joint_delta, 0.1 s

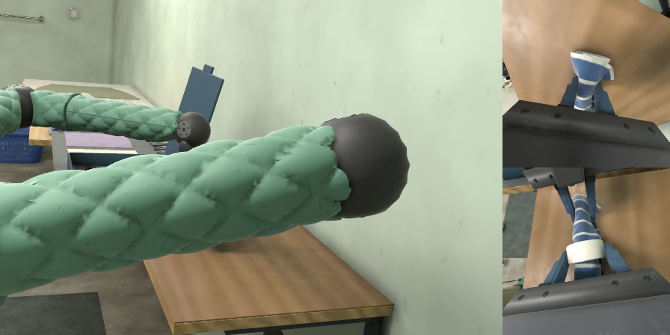R joints 106 17 -108 104 -63 33 158, 672 267 40, -6 66 -75, 100 10 1, 63. L joints 97 69 -94 117 102 -80 -41, 669 361 17, 1 -26 -97, 100 3 0, 29. Torso joints 484. Camera 215 -846 476, 43 87 -24, 90 -41 11

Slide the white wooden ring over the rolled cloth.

R505488499490505512505495 L500500500500500500500499
